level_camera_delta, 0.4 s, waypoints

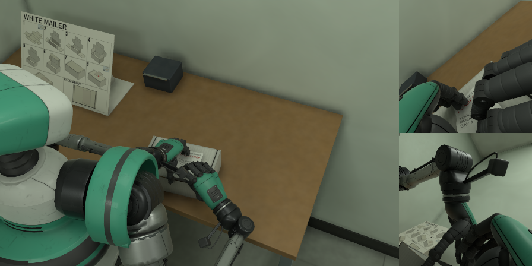R -95 978 669, -57 38 72, -24 -92 30, 26, tips 11 23 125, 21 64 126, 4 64 125, -12 65 122, -28 66 109. L -121 1003 731, 8 99 15, -43 16 -89, 89, tips 15 12 123, 21 -94 127, 6 -92 126, -13 -107 122, -28 -102 103. Base. Camera 1094, -4 76 65, 100 6 0

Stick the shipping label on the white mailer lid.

R503500479499500500495t504506499m500500500r500500500l500501500 L498512505496500502501t499496501i500493498m497496502l499498498 B499499500
